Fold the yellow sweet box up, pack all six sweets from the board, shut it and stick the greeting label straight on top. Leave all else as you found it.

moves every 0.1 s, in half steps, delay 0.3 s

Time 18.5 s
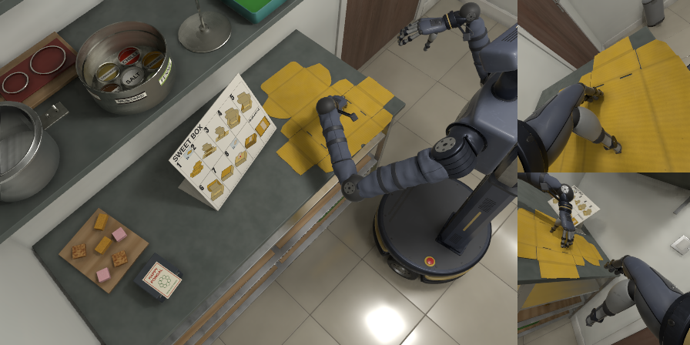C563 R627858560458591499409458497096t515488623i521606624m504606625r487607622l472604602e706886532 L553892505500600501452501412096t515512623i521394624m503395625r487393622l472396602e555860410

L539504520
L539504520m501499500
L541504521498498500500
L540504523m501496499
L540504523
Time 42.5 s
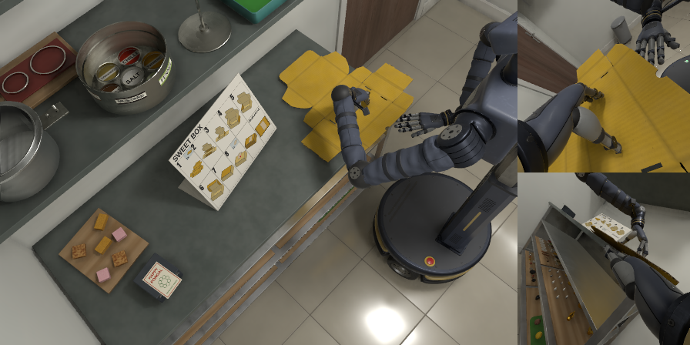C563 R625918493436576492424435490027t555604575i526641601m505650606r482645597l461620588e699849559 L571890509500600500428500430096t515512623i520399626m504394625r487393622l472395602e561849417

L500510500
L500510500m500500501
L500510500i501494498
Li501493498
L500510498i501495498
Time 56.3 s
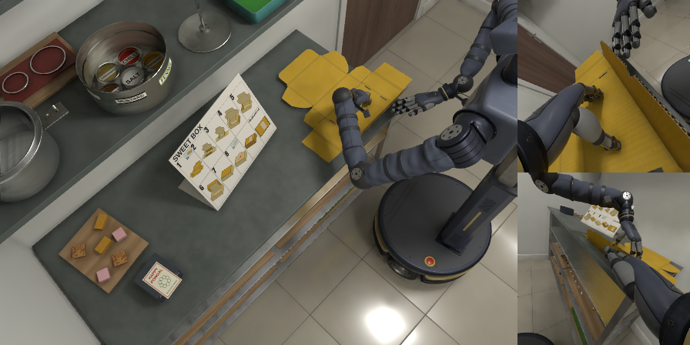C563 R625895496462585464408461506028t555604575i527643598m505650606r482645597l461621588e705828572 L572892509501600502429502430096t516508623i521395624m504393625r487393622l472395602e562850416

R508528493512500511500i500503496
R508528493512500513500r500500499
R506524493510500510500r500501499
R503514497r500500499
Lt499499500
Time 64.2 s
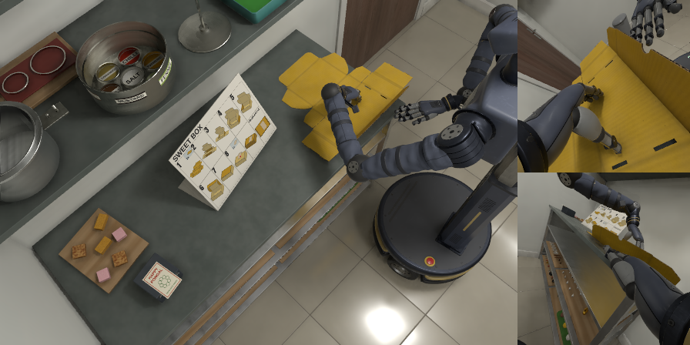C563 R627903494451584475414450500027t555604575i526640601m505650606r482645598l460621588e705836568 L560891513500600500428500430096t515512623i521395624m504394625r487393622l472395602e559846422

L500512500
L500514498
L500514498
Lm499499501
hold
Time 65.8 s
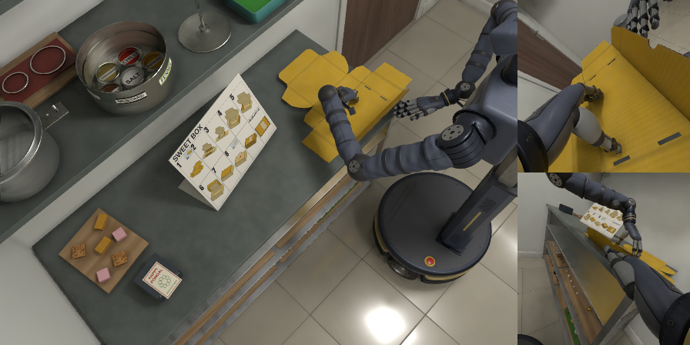C563 R625897496460586468409460506027t555604575i526640601m505650606r482644598l460621588e705830571 L560892513501600502428502430096t515512623i521395624m504394625r487393622l472395602e560847422

R487474514485502483500r499502498
R485476513483502482500
R485476511484504480500 Lt500499500
R485476511482502480500r498502497e468452518
R483476511482502480500e451438520 Lt500498500
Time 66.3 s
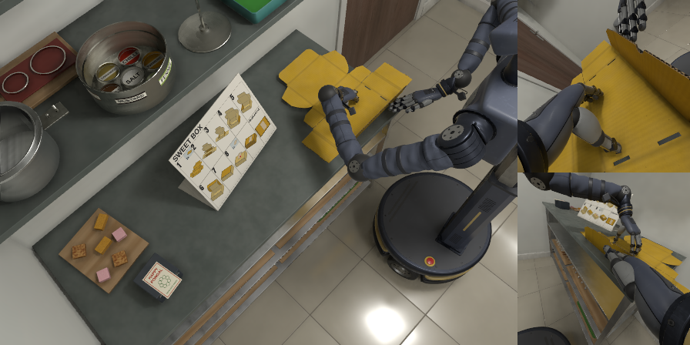C563 R623890498472586457404475513027t555604575i526640601m505650606r484644599l460621588e702821575 L560892513501600502428502430096t515512623i521395624m503394625r487393622l472395602e560847422

R481478514482502478500r497502497e426416519 Lm500499501
R480478516483502476500r497503495e413402514 Lt500501500
R480480518483502476500
R480482518481502475500
R479482520481504475500r497502497
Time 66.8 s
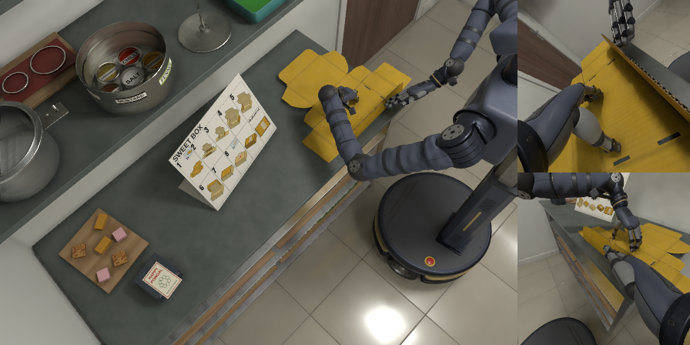C563 R620882500488581442402498518027t555604575i526640601m505650606r483643599l460621588e688803580 L560892513501600502428502430096t515511623i521395624m504394625r487393622l472395602e560847422

R477486522481502475500r497503497
R475490521481502475500l500499500
R473490521481502473500r496503497
R475490521482500472500r496502498
R477490522482500472500r496502498l499504495
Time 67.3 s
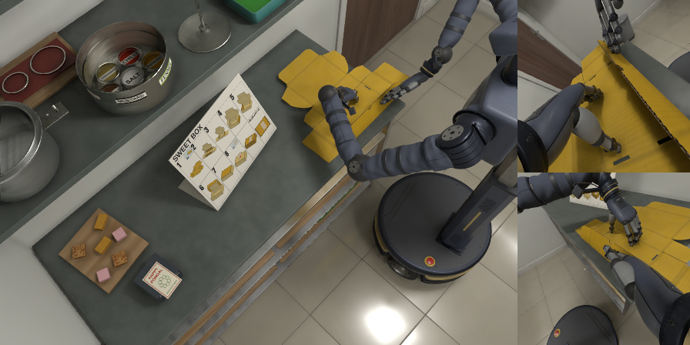C563 R616877503502571430404520518027t555604575i526641601m505650606r484643598l460621588e676786579 L560892513501600502428502430096t515512623i521395624m504393625r487393622l472395602e560847422

R477494522481502473500
R475500521483502474500m500499500r494503496
R477506520484500478500m500503496r493505494 Lm501500500
R480512518487498483500r492506493
Lm501499500
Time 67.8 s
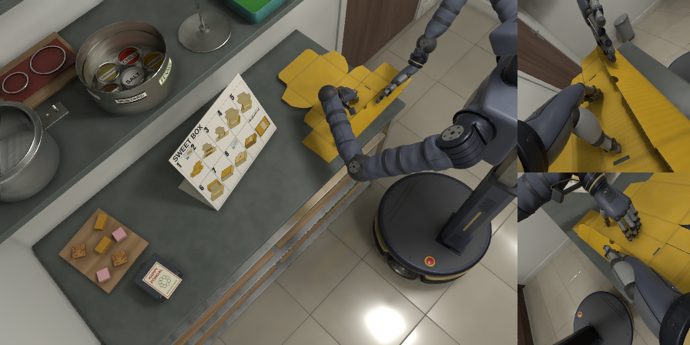C563 R612873507515557419411543514027t555604575i526641601m505650606r486642600l461620589e671781577 L560892513501600502429502430096t515512623i521395624m503393626r487393622l472395602e560847422

Rr490508491l499503495
Rm499505494r489509489
Rm499505493r488510489l498504494 Lm502499500
Rm499505493r487511487l498504493
Rm499505492r486511486l498504493 Lm502499501
Ri500499500m499505492r485510487l498504493
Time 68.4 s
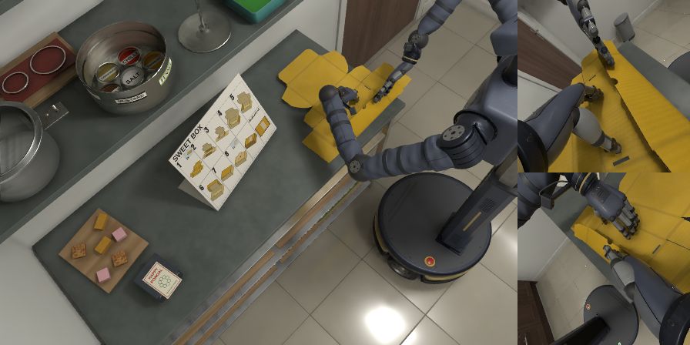C563 R610872508519551416414550511026t555604575i526641601m505649607r489639603l461620589e670781577 L560892513500600502429502430096t515512623i521395624m503394625r487393622l472395602e560847422

Ri501503496m499505492r483510486l498504493
Rm499504492r483511485l498503493
Rr483511484
Rm499501496r482510484l499503493
Ri500503496m499505492r482510483 Lm503500500
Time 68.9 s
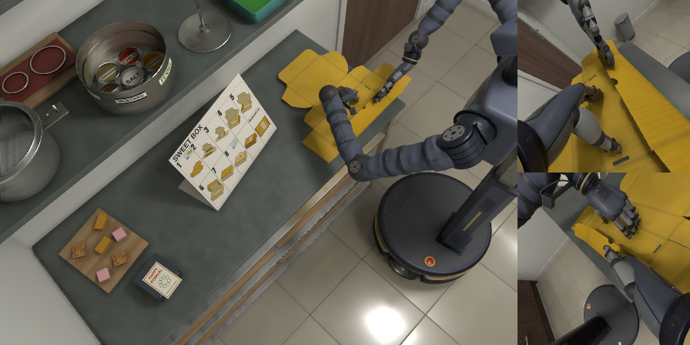C563 R610872508519551416414550511027t555604575i526639602m504652604r488641602l460622587e670782577 L560892513500600502429502430096t515512623i521395624m503393625r487393622l472395602e560847422

Ri500499500m500503496r481510484
R491516512497502493500i500503496m500502498r480511482
Rr480510483 Lm502500501
Rr479511481l500502498
Rm499500501r478511480 Lm502501501
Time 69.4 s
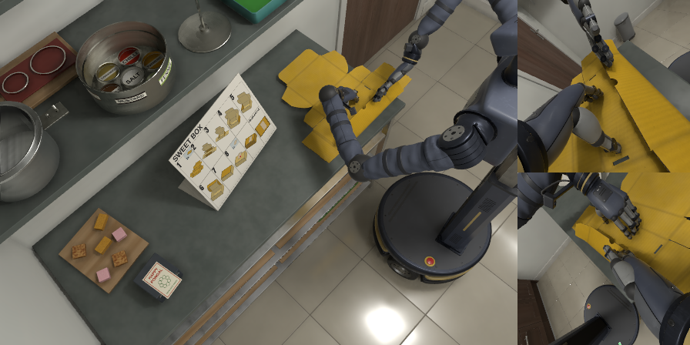C563 R610872507520550416414550510028t555604575i526639602m504655598r486642600l460623582e670782577 L560892513500600502429502430096t515512623i521395624m504393625r487393622l472395602e560847422

Rl500502499 Lm502501501
Ri500499500m500500502r478510481l500501500
Ri500503496m501498504r478510481
R490518516r477510482l500501500
hold
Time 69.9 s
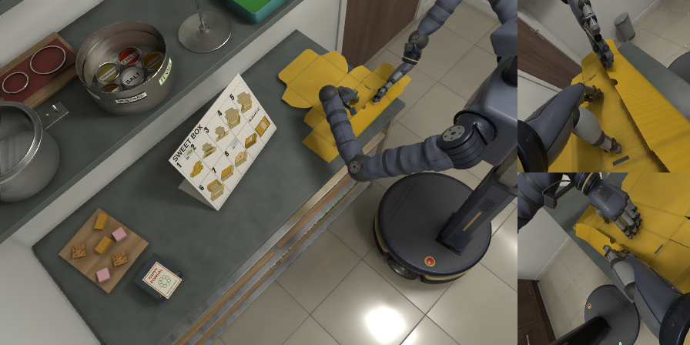C563 R610872507520550416414550509029t555604575i526641600m504655598r485643599l460625581e670782577 L560892513500600502429502430096t515512623i521395624m504393625r487393622l472395602e560847422

Rr477510481 Lm502502501
Ri500499500r477510480l500500501
Ri501503496r476510480l500499501
Rl500499501
Rl500499501
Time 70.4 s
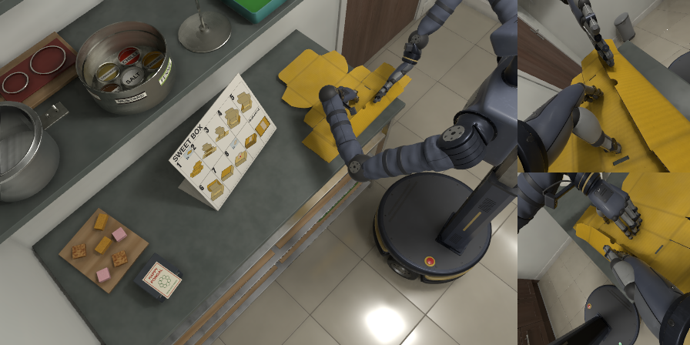C563 R610872507520550416414550509028t555604575i526641600m505653602r484643599l460625583e670782577 L560892513500600502429502430096t515512623i521395624m504393625r487393622l472395602e560847422

Ri500503496r476511479 Lm502502501
hold
Ri500499500r476511478
Ri500503496r476511477
R490518516r476511476 Lm502503501
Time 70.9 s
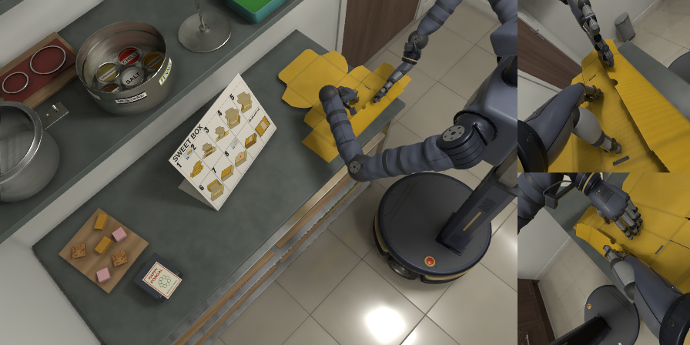C563 R610872507520550416414550509028t555604575i526641600m505653602r483643600l460623585e671782577 L560892513500600502429502430096t515512623i521395624m504393625r487393622l472395602e560847422

hold
Rr476511475
hold
Ri500499500
Ri501503496
Rr476511475
R488520518
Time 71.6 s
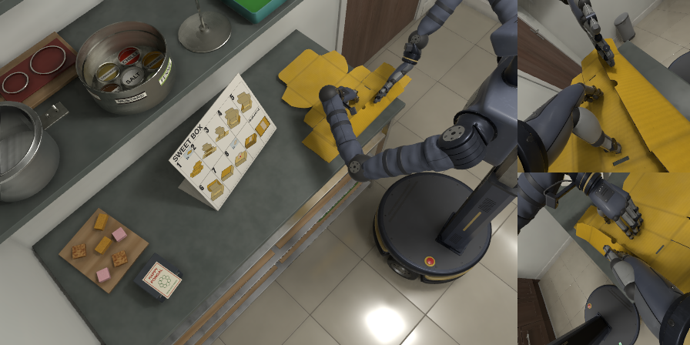C563 R610872507520550416414550508028t555604575i526641601m505653602r483644599l460623585e671782577 L560892513500600502429502430096t515512623i521395624m504393625r487393622l472395602e560847422

R488524518e494514501
R488530520i500499500r476511474
R486534519i500503496r475512473e492524500
R486534519r474512475
Rl499500500
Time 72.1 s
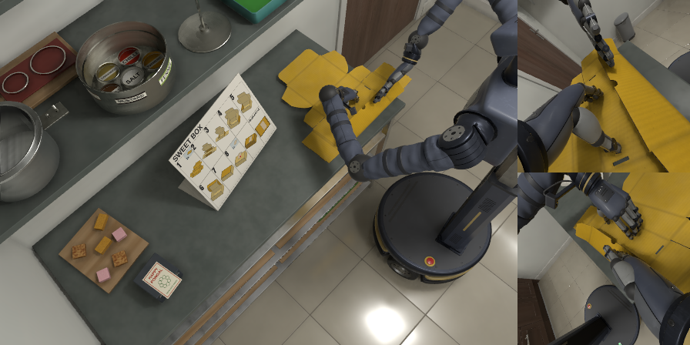C563 R610872507520550416413549509028t555604575i527641600m505653602r483643600l460623585e671783577 L560892513500600502429501430096t515512623i521395624m504394625r487393622l472395602e560847423

Rr471513474 Lm501502501
R486528516i500499500r471514473l497501499 L494514501
Rr470514472 Lm501502501
Ri500503496l496501498
hold
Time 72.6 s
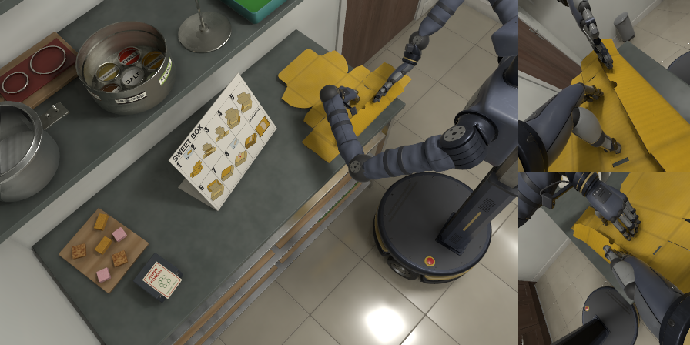C563 R610873508518552416413548511028t555604575i526641600m505653603r487640601l462622586e672784577 L560892513500600502429501430096t515512623i521395624m504394625r487393622l472395602e560847422

Rl496501497
Ri501504495l496502496
Rr470514471
Rl496502495
Rr470515469l496502495
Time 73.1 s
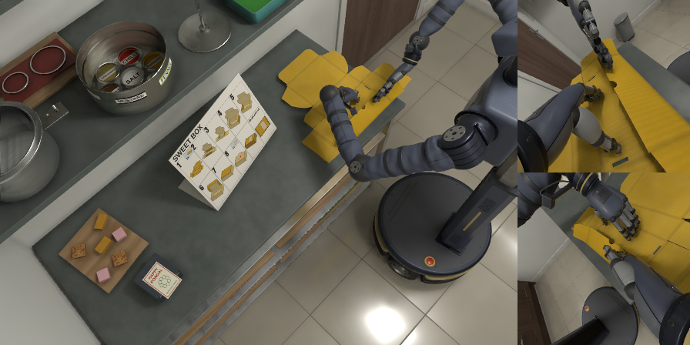C563 R610873508518552417413548511028t555604575i526640601m505653602r487641602l461621588e672784577 L560892513500600502429501430096t515512623i521395624m504394626r487393622l472395602e560847422

Ri500499500r470514470l497502494 Lm502502500
Ri500503496r470514469
Rr470515468l497502494
Rl498502496
Rr470515466
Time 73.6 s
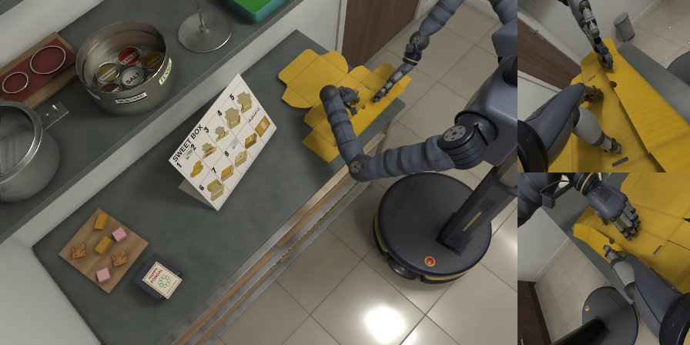C563 R610873508518552417413548511027t555604575i526639602m505653602r487641602l460621585e671784577 L560892513500600502429501430096t515512623i521395624m504393625r487393622l472395602e560847422

Ri500499500r470515466 Lm501502501
Ri500503496
Rr470515466
Rr470516465l498502499
Rr470514471
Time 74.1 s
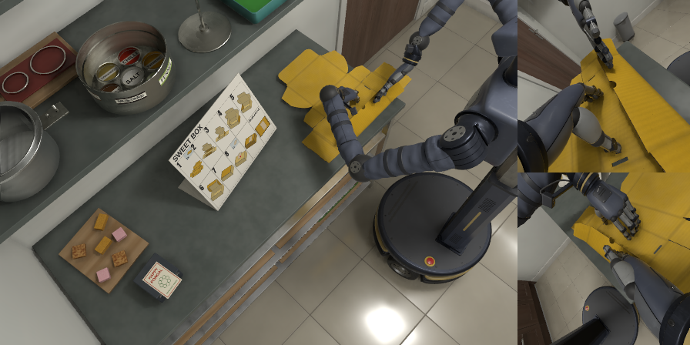C563 R610873507519552417413548511027t555604575i526639602m505653602r487642598l460622583e671784577 L560892512500600502429501430096t515512623i521395624m504393625r487393622l472395602e560847422

Ri500499500r470515468l499502499
R494518511497500493500i501502497r478502486l502499503 L495514503
R500514510502500498500i501503496r479501488e505510503
R506512509507500504500r479500490 Lm501503501
R515512505512500513500r480500492 Lm501503502
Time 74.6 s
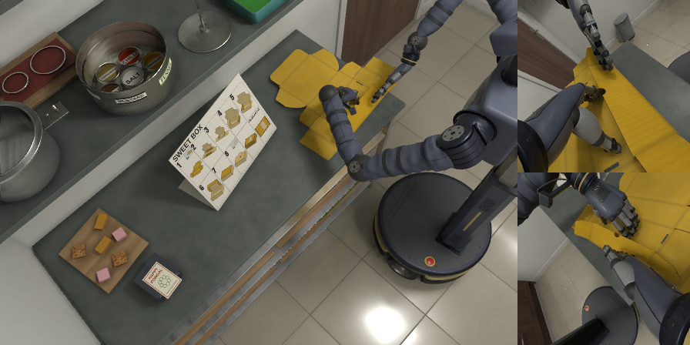C563 R609874508519553417413548511027t555604575i526639603m505653602r477653585l459624583e671785577 L560892513500600502429502430096t515512623i521395624m504393625r487393622l472395602e560847422

R519512498515500517500r486501491 L500512498
R516512493513500517500i500503496r493501495 Lm500503502
R512512490513500517500r499500498e504506501
R515516489516500520500r503501500
R521520488520500523500r506500503
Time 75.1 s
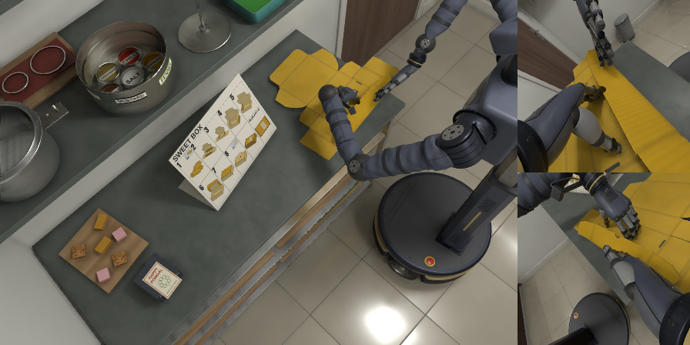C563 R613876507510565425406531514028t555604575i526640601m505653602r458652580l460623585e674783578 L560892513501600502429502430096t515512623i521395624m505394626r487393622l472395602e560847422

R519520488519498525500r507499506e523538509
R517522487519496527500r508499506
R517524485521496527500r508499505 Lm500503501
R517524485521498527500r507498505
R517524485519498525500r508497507 L499514496
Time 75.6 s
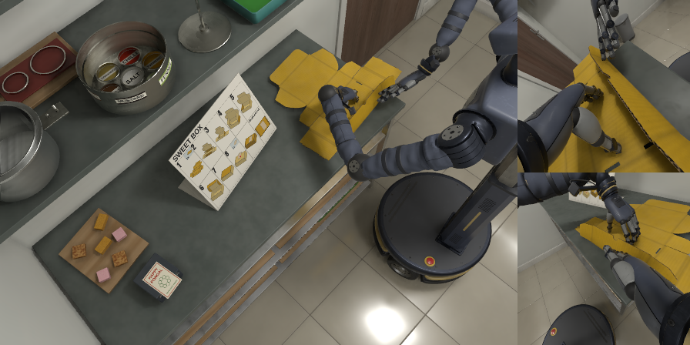C563 R617882504495578438402506516028t555604575i526640601m505653602r468650588l460623585e679791580 L560892513501600502429502430096t515512623i521395624m505394626r487393622l472395602e560847422

R517526487519496525500r509497506e525560499
R517528489519496527500r508496505e535568497
R517530489521498527500r505498503e539572492
R515530489519498525500r502499501e539570488
R513530488518496522500e540564486
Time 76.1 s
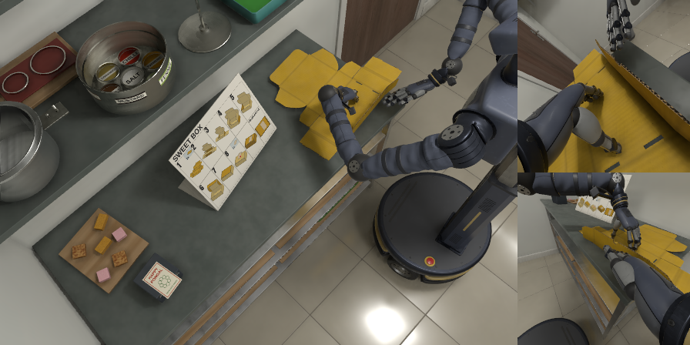C563 R621888501478585452402482513028t555604575i526640601m505653602r480646596l460623585e685806580 L560892513501600502428502430096t515512623i521395624m504393625r487393622l472395602e560847422

R512526492515498517500
R509520496512498513500e525536489 L500514498m499503500
R505512497507498508500
Lm499503501
hold
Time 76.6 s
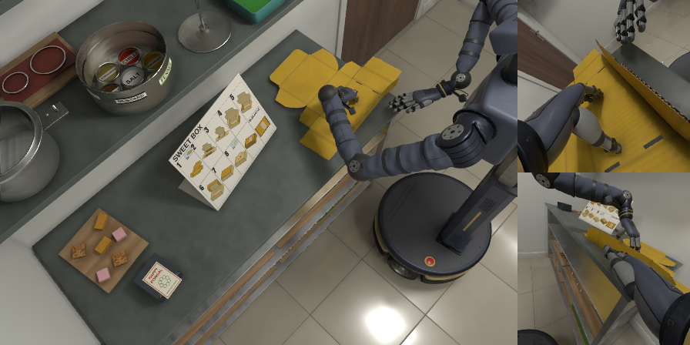C563 R624895499463586465407463506028t555604575i526640601m505653602r482645598l460623585e693820576 L560892513501600502428502430096t515512623i521395624m504394625r487393622l472395602e560847422

L498512498
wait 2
Lt501499500
Lt501498500m500502502
Lt501497500
Lt500495501
Lt500499501
Lt499502501
hold
Lt499503499
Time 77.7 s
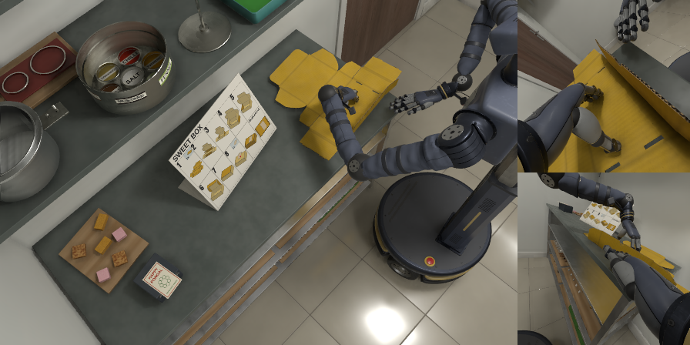C563 R624895499463586466408462505028t555604575i526640601m505653602r482645597l460623585e694821576 L560892513501600502428502430096t516509623i521395624m504394626r487393622l472395602e560847423

hold
Lt500502499
Re521510496
Re545520489 Lt500499500
Re556524485 Lm499501500
Re553524483
